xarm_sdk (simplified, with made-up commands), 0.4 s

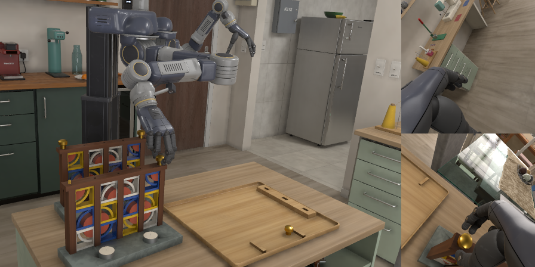R 231 -549 227, 0 0 -100, 70 -71 0, 35, tips 15 22 124, 24 71 125, 6 72 125, -10 40 66, -22 39 59. L 430 383 444, 0 0 -100, -100 0 0, 96, tips 15 12 123, 21 -106 124, 4 -106 125, -13 -107 122, -28 -104 102. Base. Camera 402 -1561 604, -6 96 -28, 99 9 7
right.set_servo_cartesian([230.6, -549.1, 227.1, 179.9, -0.2, 44.7])
right.set_gripper_position(310)
right.move_thumb(15.2, 21.7, 124.0)
right.move_index(23.6, 71.4, 125.3)
right.move_middle(6.4, 72.0, 125.0)
right.move_ring(-10.3, 39.9, 65.7)
right.move_little(-21.7, 39.3, 59.4)
left.set_servo_cartesian([430.0, 383.1, 444.1, 179.8, -0.2, -90.0])
left.set_gripper_position(850)
left.move_thumb(15.1, 12.0, 123.1)
left.move_index(21.1, -105.7, 124.2)
left.move_middle(4.0, -106.2, 125.3)
left.move_ring(-12.5, -106.9, 121.5)
left.move_little(-28.1, -104.4, 102.2)
base.move(0.0, 0.0, 0.0)

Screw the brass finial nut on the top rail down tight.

right.set_servo_cartesian([230.5, -549.1, 227.2, 179.9, -0.2, 44.7])
right.set_gripper_position(197)
right.move_thumb(15.3, 27.7, 124.0)
right.move_index(23.6, 62.6, 125.3)
right.move_middle(6.4, 64.8, 125.0)
right.move_ring(-10.3, 40.0, 65.7)
right.move_little(-21.5, 39.3, 59.5)
left.set_servo_cartesian([430.2, 383.3, 444.0, 179.8, -0.2, -90.0])
left.move_thumb(15.0, 12.0, 123.1)
base.move(0.1, 0.0, 0.0)
